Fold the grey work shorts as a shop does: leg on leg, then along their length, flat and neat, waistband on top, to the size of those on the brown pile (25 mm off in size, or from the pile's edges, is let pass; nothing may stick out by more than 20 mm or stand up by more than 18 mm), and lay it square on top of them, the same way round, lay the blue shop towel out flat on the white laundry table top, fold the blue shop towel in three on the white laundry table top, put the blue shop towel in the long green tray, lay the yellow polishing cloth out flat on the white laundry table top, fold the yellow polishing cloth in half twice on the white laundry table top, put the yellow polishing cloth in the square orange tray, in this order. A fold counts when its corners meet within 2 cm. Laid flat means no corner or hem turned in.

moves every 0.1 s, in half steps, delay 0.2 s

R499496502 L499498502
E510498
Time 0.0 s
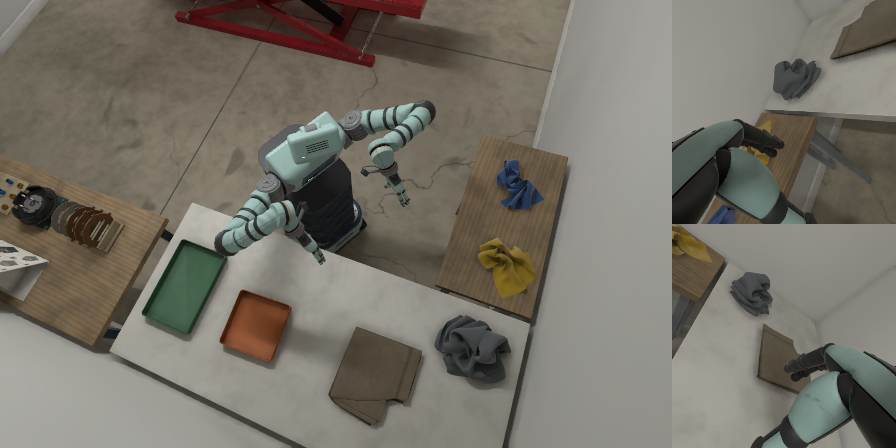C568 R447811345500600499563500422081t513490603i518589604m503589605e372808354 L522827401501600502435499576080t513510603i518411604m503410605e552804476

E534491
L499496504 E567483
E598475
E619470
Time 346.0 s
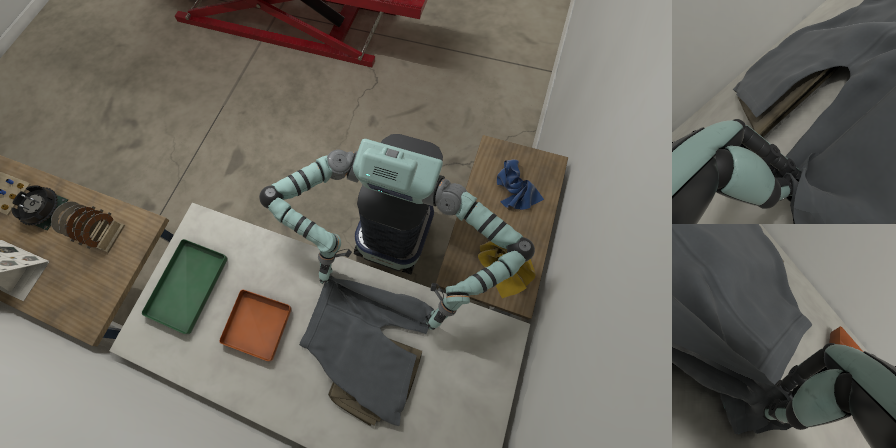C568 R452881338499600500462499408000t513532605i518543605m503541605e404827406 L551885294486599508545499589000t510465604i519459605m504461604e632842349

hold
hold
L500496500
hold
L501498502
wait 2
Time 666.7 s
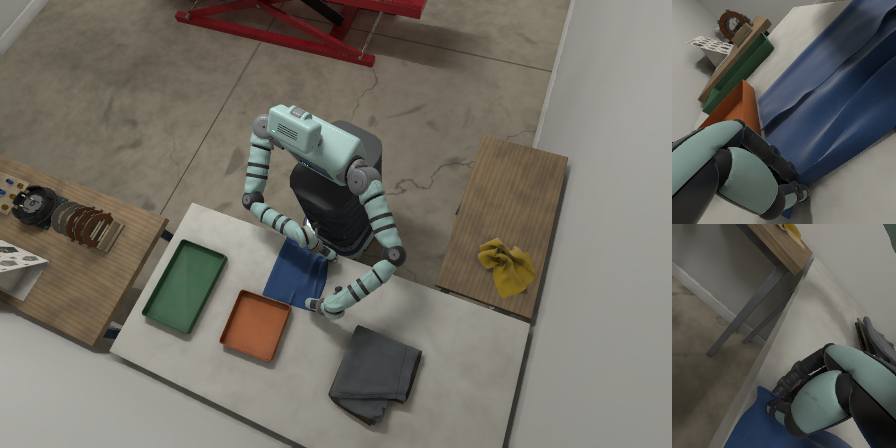C568 R454891360498600499584501447000t515535602i517547602m503539605e377853415 L439892311496600500598504481000t515474604i517464603m504465604e519838346

R494458509 L492456505498500497500
R492456510498500497500 L488454508498500497500
R489460509499500496500 L486456507499500496500
R485464510499500496500 L483462507498500494500
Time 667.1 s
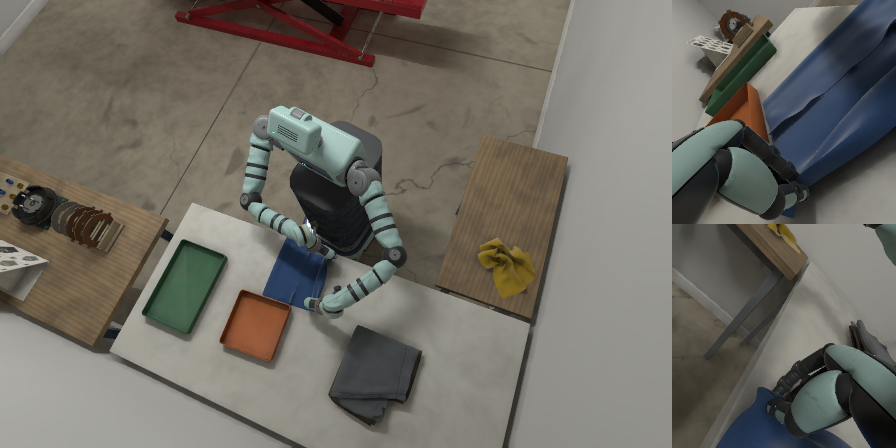C568 R453885360500600499585499447000t515535602i517547603m503540606e375851415 L438887311497600499598502481000t515474604i517464603m504465604e519835346

R479468511498500497500 L477462508498500494500
R471468514498500497500 L471464510498500494500
R465470516497500495500 L466468513498502494500
R462476515 L463472512498500494500
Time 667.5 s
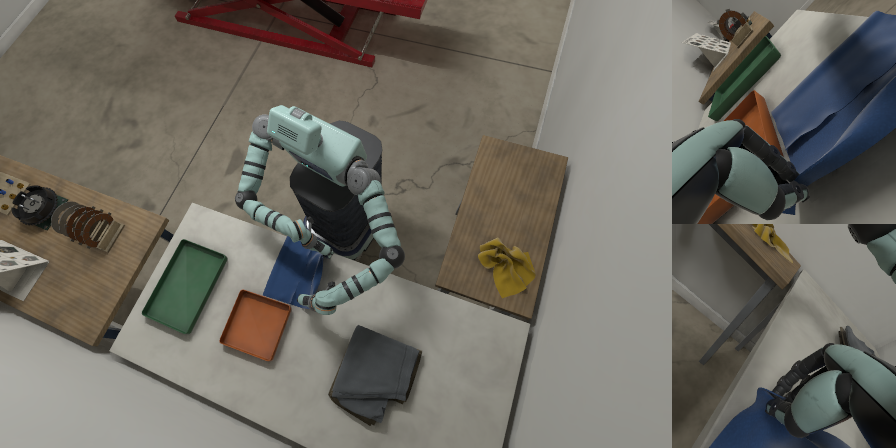C568 R450878362503600497585496447000t515535602i517547603m503540606e371848416 L434878313501600498598498481000t515474604i517464603m504465604e516831344

R460482516499500496500 L463476512498500494500e463486491
R460486516498500494500 L464482514499500496500
R462488515497500495500 L461486514499500496500
R462488515497500495500 L459486515497500495500
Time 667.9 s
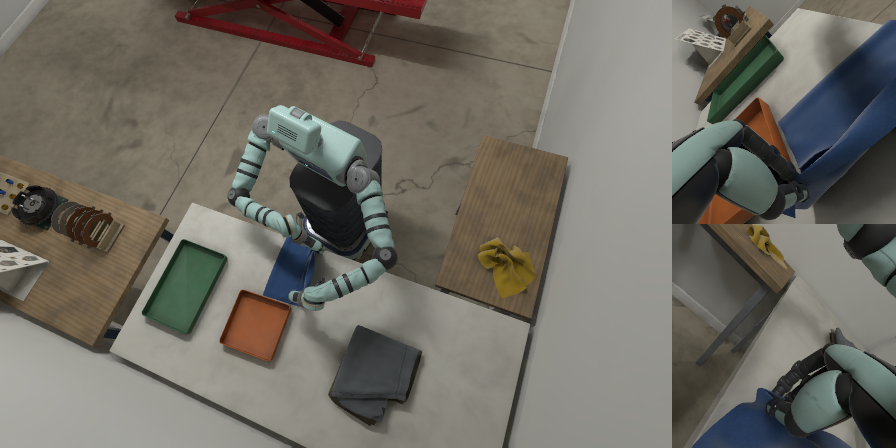C568 R441873365506600495584492447000t515535602i517547603m503540606e363848419 L427873315506600497598493481000t515474604i517464603m504465604e510827342

R462490515498500494500 L461486514497500495500
R469494515499502496500 L468488514
R479496511499500498500 L478492510499500498500
L489494505
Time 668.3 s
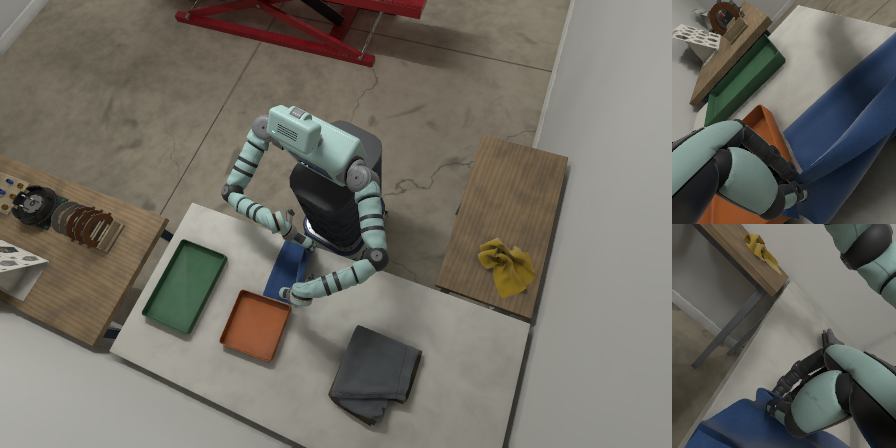C568 R433871367511599492584487447000t515535602i517547603m503540606e355850425 L418871318510599496598489481000t515474604i517464603m504465604e502826341

R498498504
hold
hold
hold
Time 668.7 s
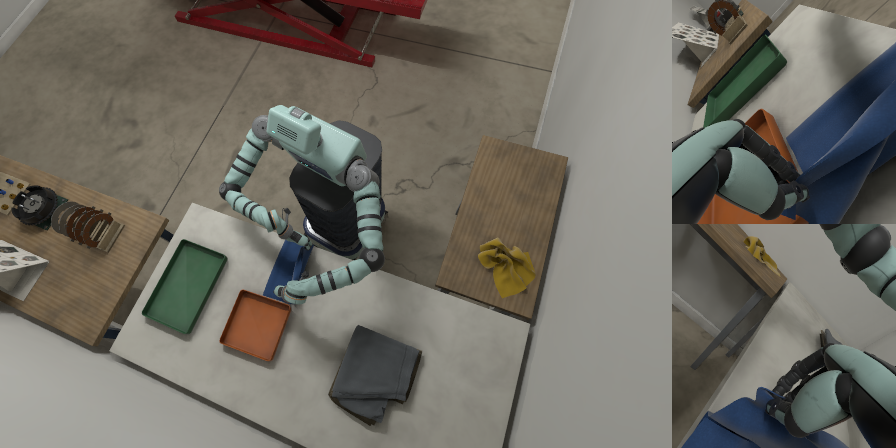C568 R430870368511599492584486448000t515535602i517547603m503540606e353851427 L415870319511599496598489481000t515474604i517464603m504465604e499826341

hold
hold
hold
hold
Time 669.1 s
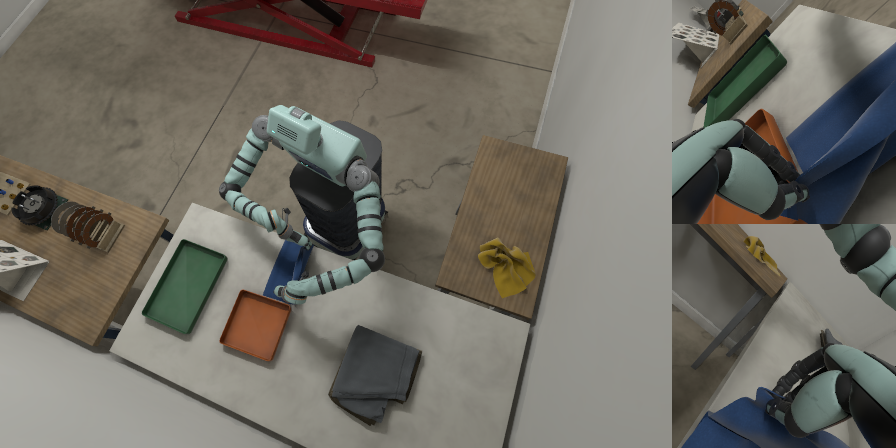C568 R430870368511599492584486448000t515535602i517547603m503540606e353851427 L415870319511599496598489481000t515474604i517464603m504465604e499826341

hold
hold
hold
hold
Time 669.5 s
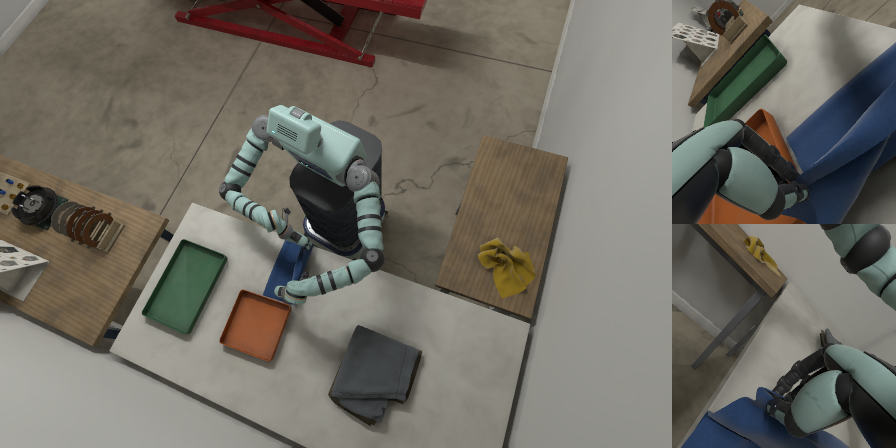C568 R430870368511599492584486448000t515535602i517547603m503540606e353851427 L415870319511599496598489481000t515474604i517464603m504465604e499826341

hold
hold
hold
hold
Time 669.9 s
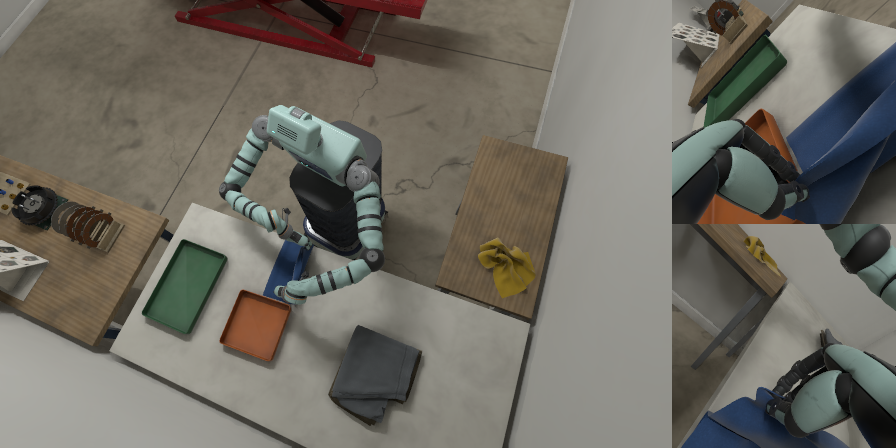C568 R430870368511599492584486448000t515535602i517547603m503540606e353851427 L415870319511599496598489481000t515474604i517464603m504465604e499826341

hold
hold
R490500507499502498500 L492500505
R481502510 L481504510501500497500
R471506514498500497500 L473508513499500496500
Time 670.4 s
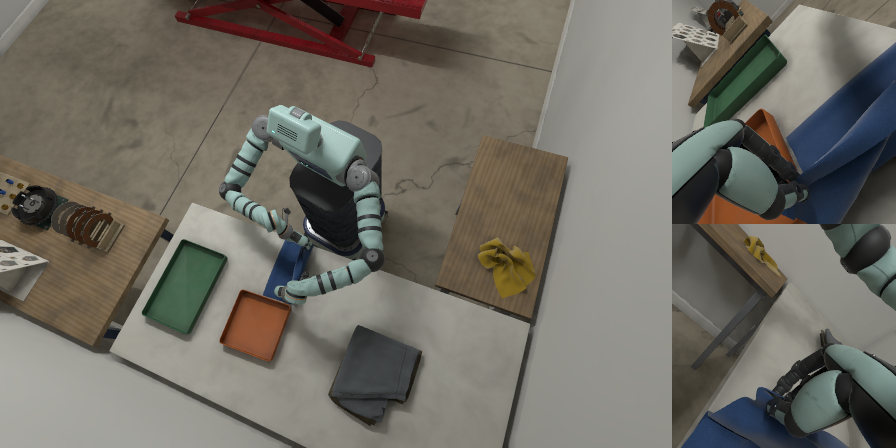C568 R430870368511599492584486448000t515535602i517547603m503540606e353851427 L415870319511599496598489481000t515474604i517464603m504465604e499826341

R464510519 L469510515498500494500
R465512520498500497500 L467512515498500494500
R466516517498500497500 L466514513497500495500
R468516516499500496500 L467514512498500497500
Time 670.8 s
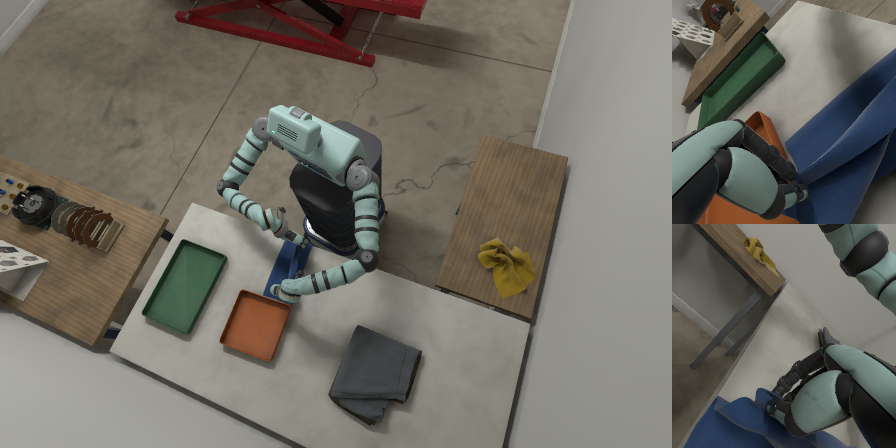C568 R424872371513599491584484447000t515535602i517547603m503540606e348853433 L410872322514599496597486481000t515474604i517464603m504465604e494827341

R471514514499500496500 L468516514499500496500
R475518514498500497500 L470518513498500494500
R477522515498500497500 L469520511497500495500
R478524514498500497500 L471522510498500497500
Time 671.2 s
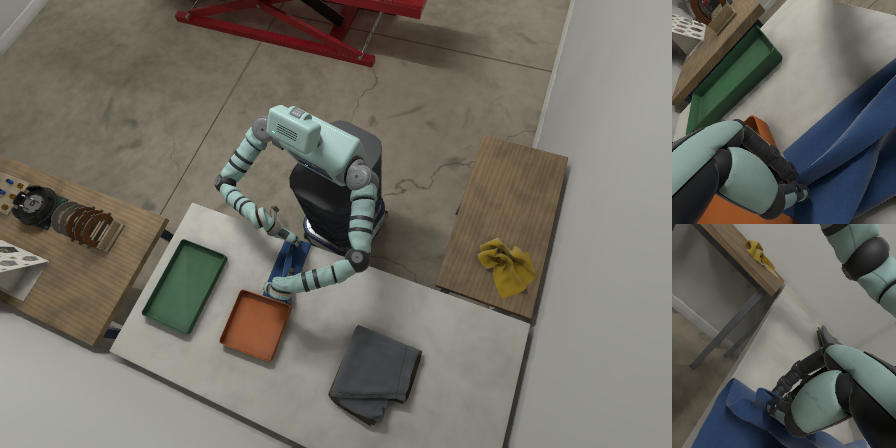C568 R417876374516598489583480448000t515536602i517547603m503540606e344857440 L403877324518598495596482481000t515474604i517464603m504465604e485828341

R478524510498502497500 L475522509498500497500
R484520508498502497500 L481518508498500497500
R490514507 L487514506
R495508503499500498500 L495506503
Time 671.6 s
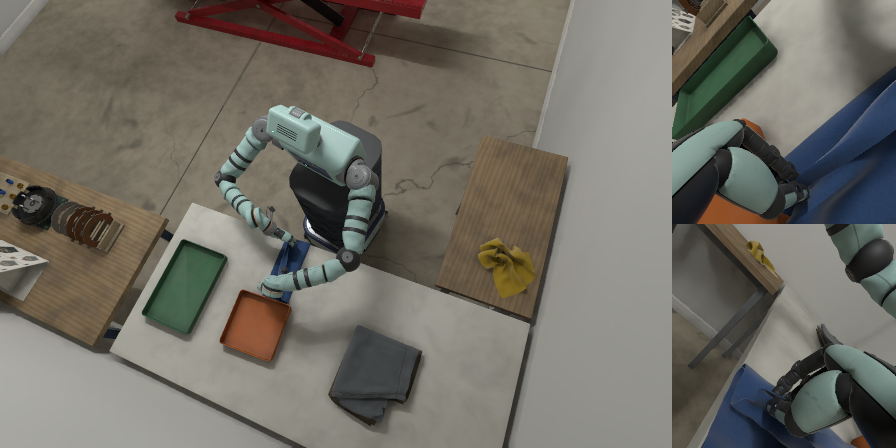C568 R412882376519597487582477448000t515536602i517547603m503540606e341861448 L396882327522597494596478482000t515474604i517464603m504465604e478831343

hold
hold
hold
hold
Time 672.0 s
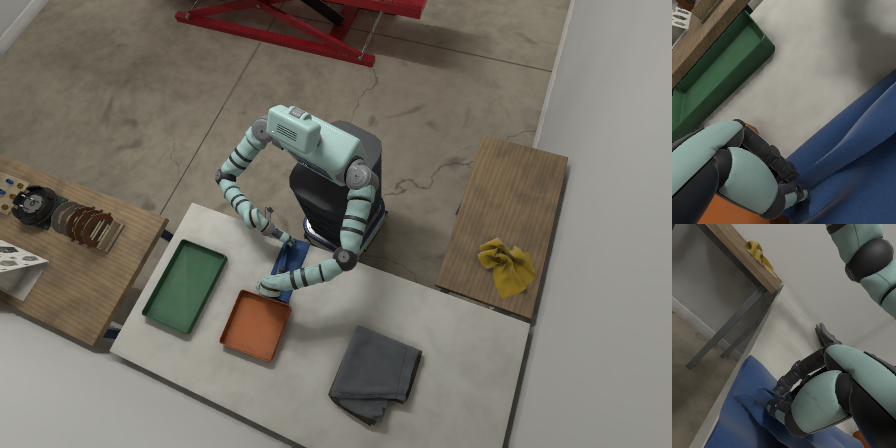C568 R410884376520597486582475448000t515536602i517547603m503540606e341863450 L394885327522597494596477482000t515474604i517464603m504465604e475832343

hold
hold
hold
hold
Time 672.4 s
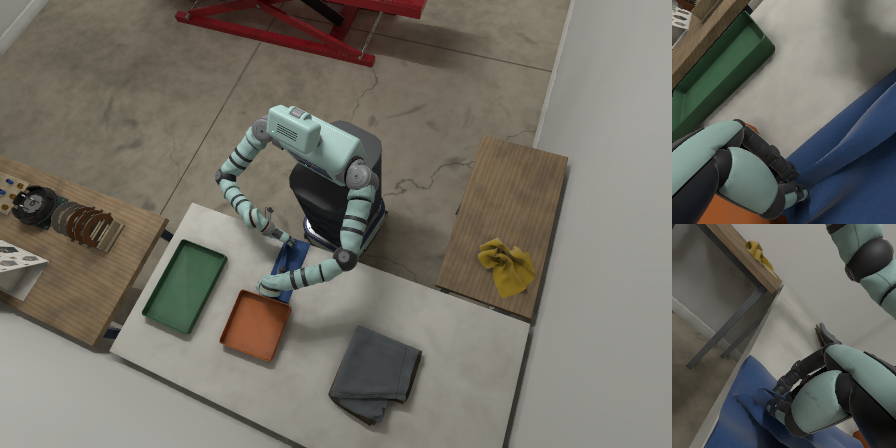C568 R410884376520597486582475448000t515536602i517547603m503540606e341863450 L394885327522597494596477482000t515474604i517464603m504465604e475832343

hold
hold
hold
hold
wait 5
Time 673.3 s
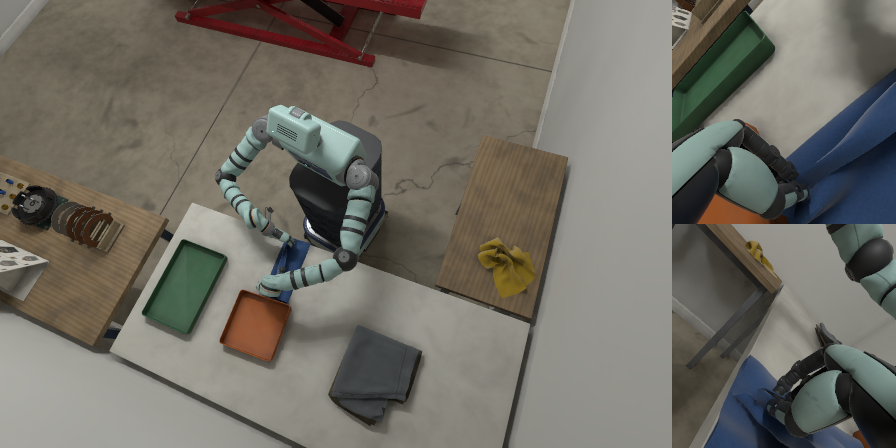C568 R410884376520597486582475448000t515536602i517547603m503540606e341863450 L394885327522597494596477482000t515474604i517464603m504466603e475832343

hold
hold
R512488500501500502500 L511488498
R522480497502500503500 L521480496501500502500
R532474494503500505500e510478465 L529472493501500504500
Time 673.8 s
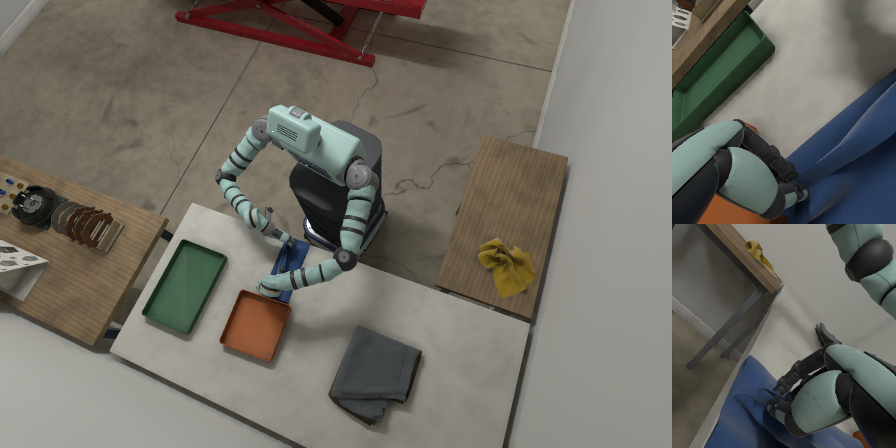C568 R410884376520597486582475448000t515536602i517547603m503540606e341863450 L395884327522597494596477482000t516474604i517464603m504466603e475832343

R539472491503500505500 L534466490502500506500
R543474486503500505500 L540472488502500506500
R542480484503500505500 L543482486502500506500
R543484486504500507500 L547488484503502508500e546496496
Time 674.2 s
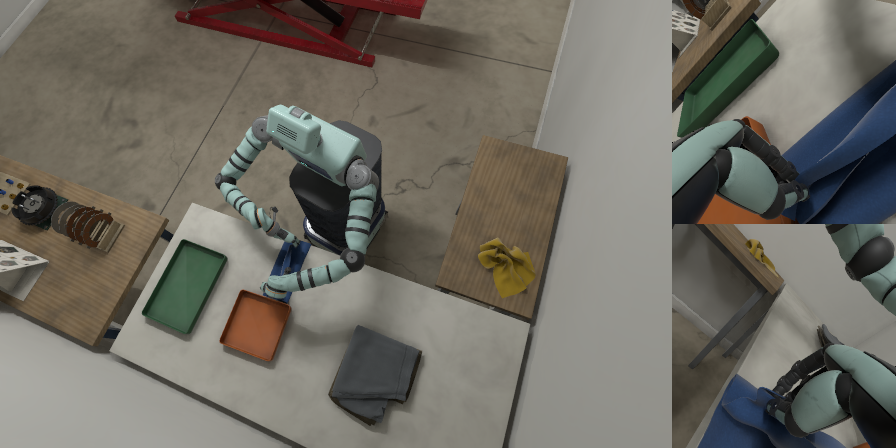C568 R417879374517598488583479448000t515536602i517547603m503540606e343859443 L401879325519598495596480482000t516474604i517464603m504466603e482830342

R546486486504500507500 L548490485501502509500
R548488485504500507500 L549492487501500509500
R551492486503500508500 L547494488503500508500
R551498486503502508500 L546496489503500508500
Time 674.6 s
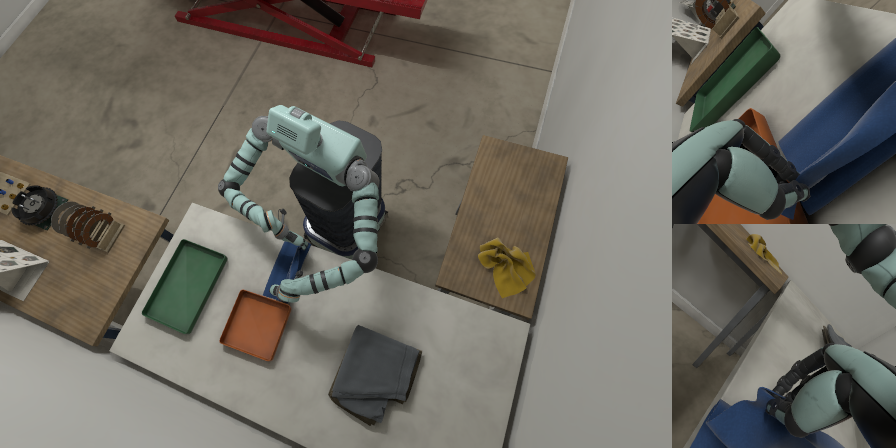C568 R426877370512599492584485447000t515536602i517547603m503540606e349855433 L411877322513599495597487481000t516474604i517464603m504466603e493828341

R547502484504502507500 L543498486502500506500
R544508483504500507500 L543506486502500506500
R542512484502500506500 L543514489502500506500
R542518487502500506500 L542520491502500506500
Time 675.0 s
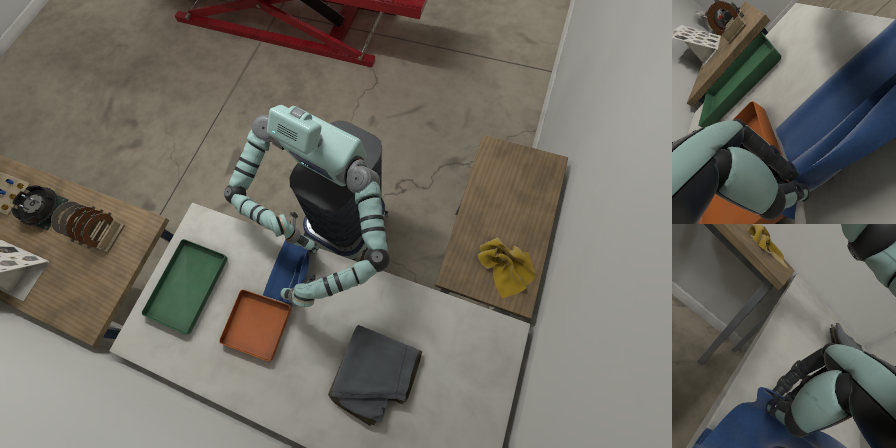C568 R437877366507600496584492447000t514536602i517547603m503539606e358852424 L420877318507600497598492481000t516474604i517464603m504466603e504829341

R538522489502500506500 L539524491502500506500
R531520492501500504500 L529520493502500506500
R521514496501500502500 L517514496
R510506501501502502500
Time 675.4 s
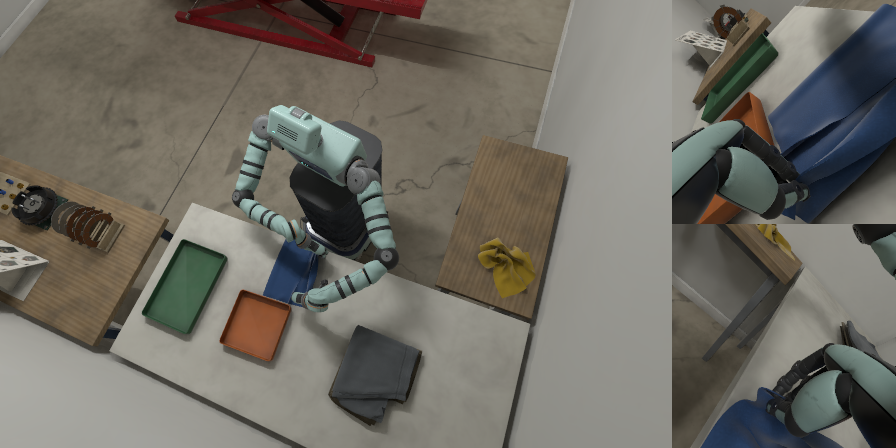C568 R445882363502600498585497447000t515536602i517547603m503539606e367851419 L429883315502600498598498481000t516474604i517464603m504466603e512833343

L501498502
L499496503
hold
hold
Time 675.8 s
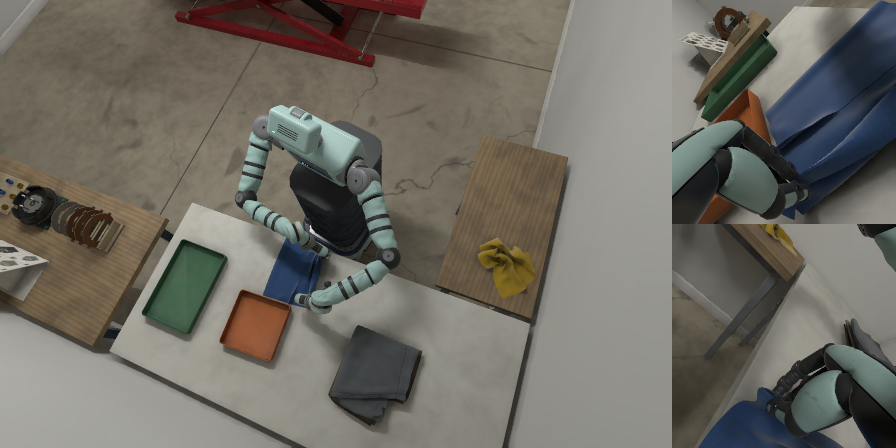C568 R447884362501600499584498446000t515536602i517547603m503539606e370852417 L431884315501600499598499481000t516474604i517464603m504466603e514834344

R492492505499500498500 L492490505
R482486509498500497500 L484484508499500498500
R477480513497500495500 L476480511497500495500
R474478515497500495500 L473478513498500494500
R472480516497500495500 L471480514498500494500
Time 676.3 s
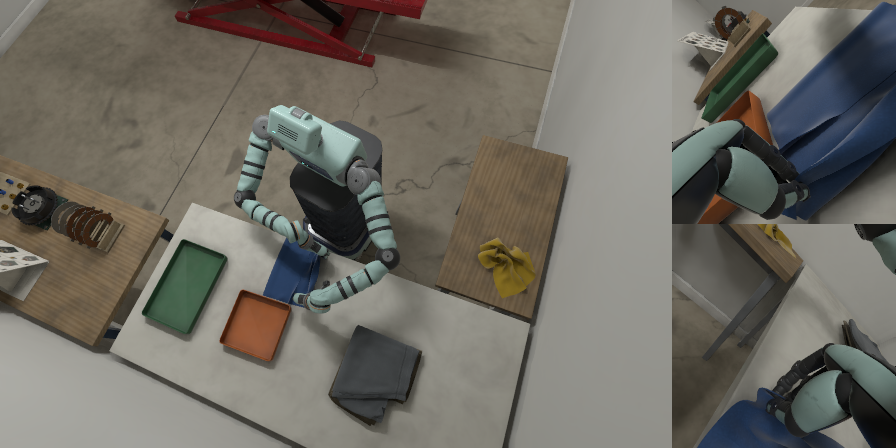C568 R445883363502600498584497446000t515536602i517547603m503539606e368852419 L429883315502600498598498481000t516474604i517464603m504466603e512833343

R469484515497498495500 L469484515498500494500
R467488515497500495500 L467486515498500494500
R465492516498500494500 L464486511498500494500
R466494517498500494500e467504526 L464490511498500494500
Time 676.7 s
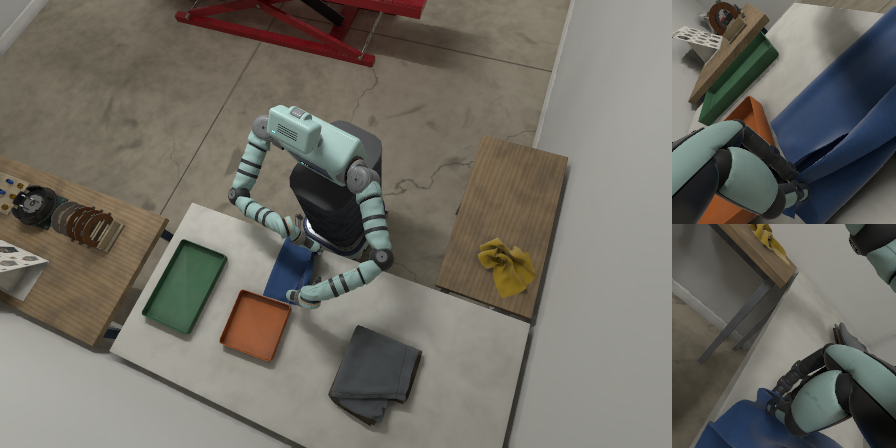C568 R439879365506600495584492447000t515536602i517547603m503539606e361853422 L423880318507600497598493481000t516474604i517464603m504466603e507831342

R466496517497500495500 L466494513498500494500
R466500517497500495500 L467498515498500494500
R466504517497500495500 L466504513498500494500
R464508519497500495500 L466506513498500494500
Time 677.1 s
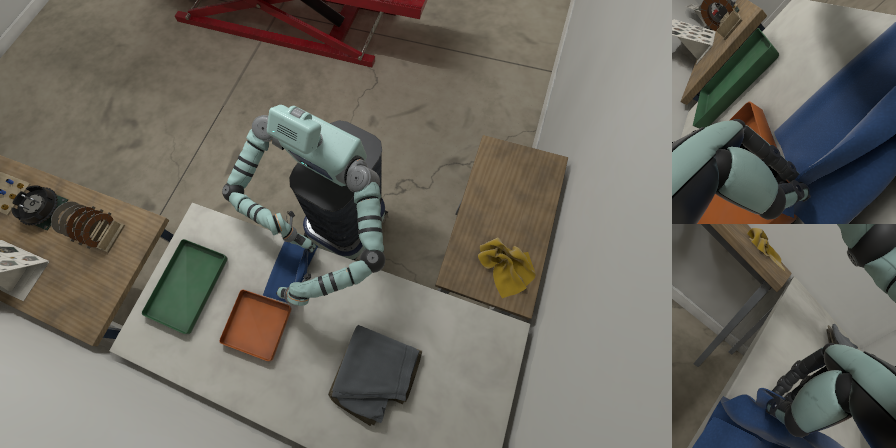C568 R431878369511599492584487447000t515536602i517547603m503539606e354854429 L415878320512599496597488481000t516474604i517464603m504466603e499830341

R464510519497500492500 L468508514497500492500
R468510516497500492500 L468512514497500492500
R470512517497500495500 L469512515497500495500
R472516516498500497500 L473516513497500495500
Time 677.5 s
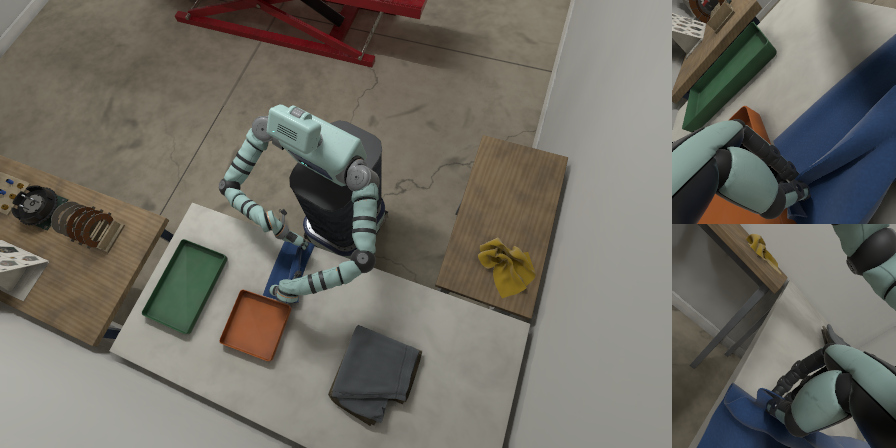C568 R424880372515598489583481447000t515536602i517547603m503539606e348858437 L408880323517598496597482481000t516474604i517464603m504466603e490830341

R471518514498500497500 L474516512499500496500
R479514511498500497500 L479514509499500496500
R487508509498500497500 L484508505
R494502506 L494502502
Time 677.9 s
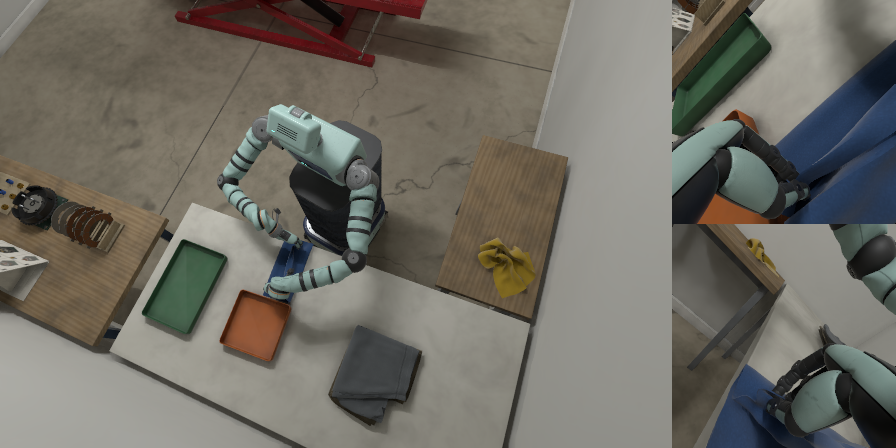C568 R417884375519597487582477448000t515536602i517547603m503539606e344862444 L401884326521598495596478481000t517474604i517464603m504466603e482832342

R499500503 L500498500
hold
hold
hold
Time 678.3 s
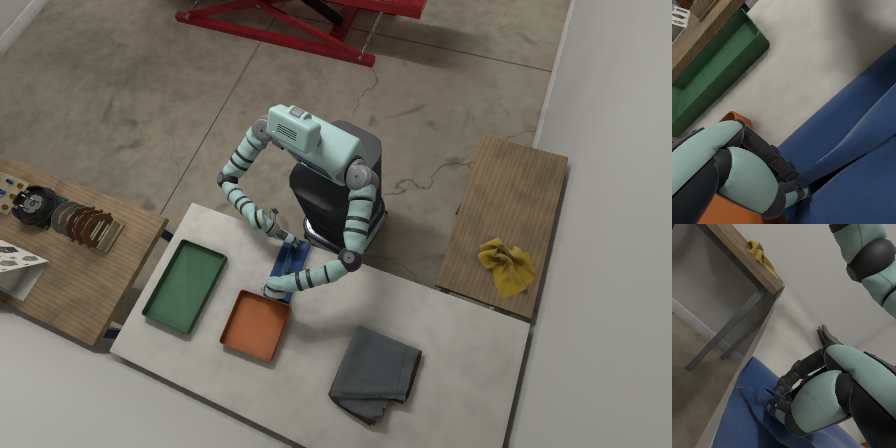C568 R415886375520597486582475449000t515536602i517547603m503539606e343863447 L399886326523597494595477482000t517474604i517464603m504466603e480832343

hold
R504496502 L504496499
R508496502501500502500 L509494499
R512496500502500503500 L512492497499500503500
R515494497 L516492495501500504500
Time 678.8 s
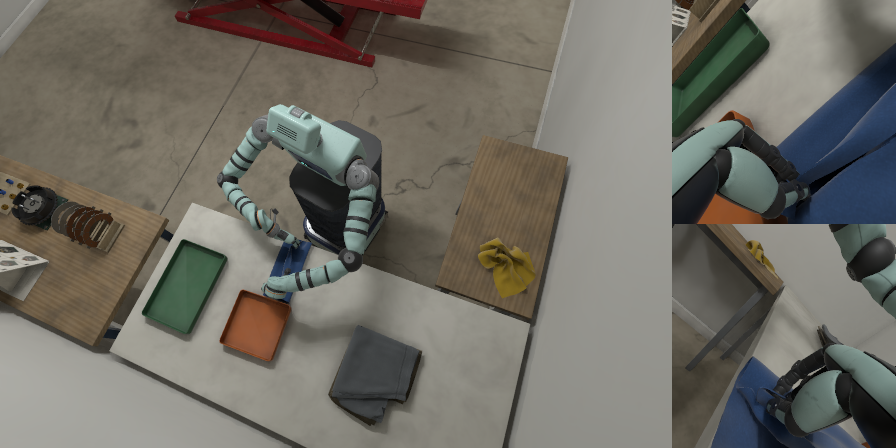C568 R415885375520597486582476449000t515536602i517547603m503539606e343863447 L400886326523597494595477482000t517474604i517464603m504466603e480832343

R518492498502502503500 L517492493501500504500
R516492499 L518492495
R516492499504500502500 L518492495499500503500
R516492499 L516494495501500504500e513496498
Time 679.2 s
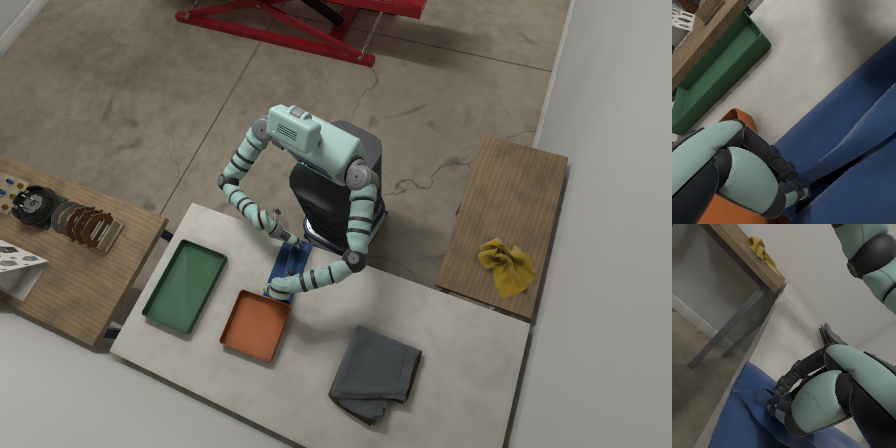C568 R418885374518598487582478448000t515536602i517547603m503539606e345862444 L403885325520598494596479482000t517474604i517464603m504466603e484832342

R513494498501500502500 L514494496
R510496501 L511492498
R505496504501500502500
R502496503
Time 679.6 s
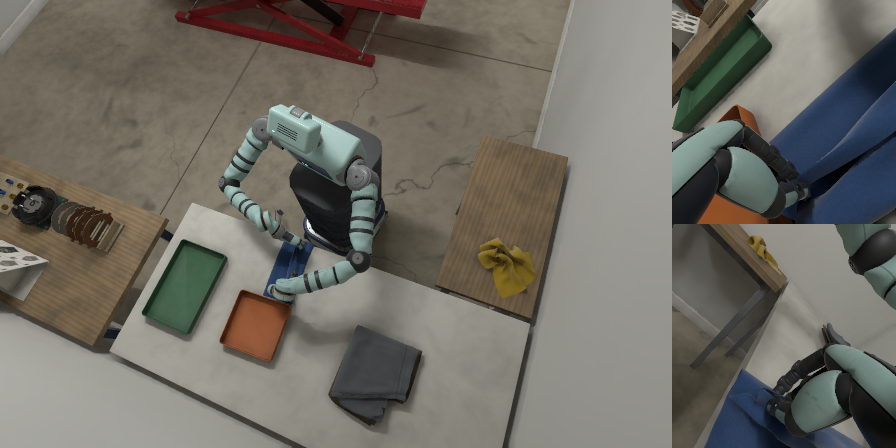C568 R421884373517598489583480448000t515536602i517547603m503539606e347861441 L406884324518598495596481482000t517474604i517464603m504466603e487831341

hold
hold
R496496505501500502500t502523488 L497494502501500504500t500470485i497519488m501506495
R488496508502500503500t500512494i500496498m501497496 L489494505502500506500t499479491i499508495m500497499
R487496509503502505500t498490502i500511502m500518502 L487496506502500506500t497500499i501485502m499477504
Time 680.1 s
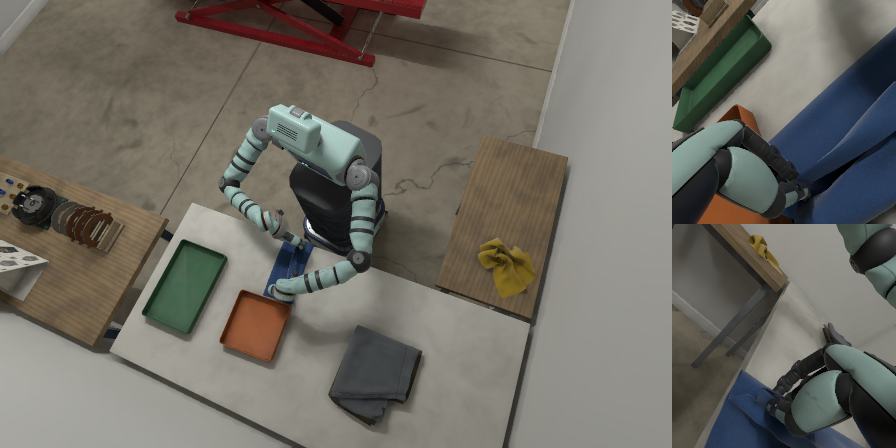C568 R421884373516598489583481448000t515536602i517547603m503539606e347861440 L406884324518598495596481482000t517474604i517464603m504466603e488831341

R488496508504502507500t498474503i500520503m500529501 L488496508502500506500t496516501i501468503m500470503
R487496506502500506500t498471503i500521502m501524500 L488496508500500507500t496521501i501469501m500470501
R489496505503500505500t499480501i500513501m501513498 L490498507500500507500t498517501i500480499m500483499
R493496504502500503500t500492500i500504500m500505498 L494498506t500507500i500493499
